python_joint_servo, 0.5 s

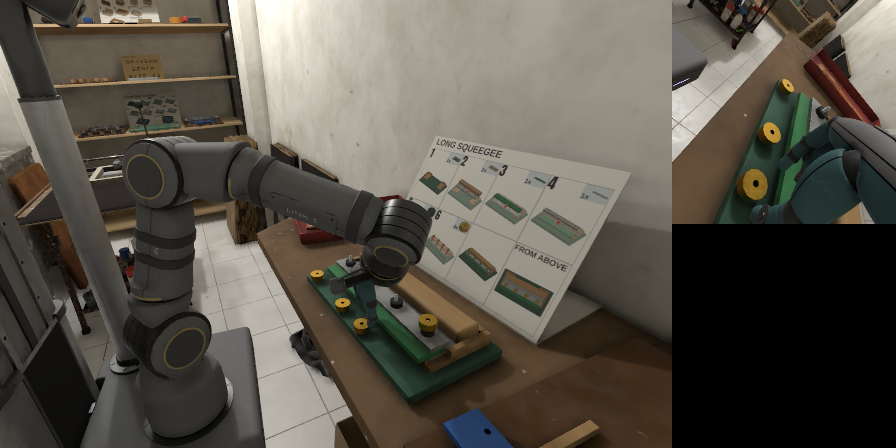R joints -33 8 -65 105 39 92 -125, 370 -60 913, 1 0 -100, 6 100 0, 25, tips 12 13 104, 12 65 105, 5 37 62. Torso joints 386. Base. Camera 204 -505 1280, 24 88 -40, 96 -29 -5
arm.servo_j([-0.579, 0.135, -1.137, 1.829, 0.679, 1.609, -2.189])
arm.gripper.move(0.025)
arm.move_thumb(0.012, 0.013, 0.104)
arm.move_index(0.012, 0.065, 0.105)
arm.move_middle(0.005, 0.037, 0.062)
torso.move(0.386)
base.move(0.000, 0.000, 0.000)

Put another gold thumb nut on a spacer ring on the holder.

arm.servo_j([-0.544, 0.203, -1.098, 1.822, 0.672, 1.678, -2.339])
